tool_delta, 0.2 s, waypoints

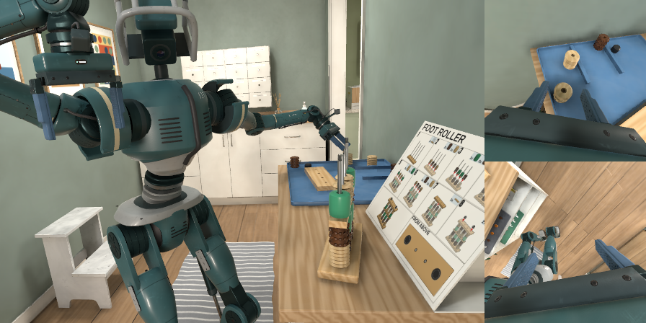R -276 62 563, 0 100 0, -67 0 -74, 110. L 437 319 1421, 60 68 -42, -57 0 -82, 62. Base. Camera 408, -2 25 97, 100 7 0

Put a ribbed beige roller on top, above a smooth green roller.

L500500501500500500500
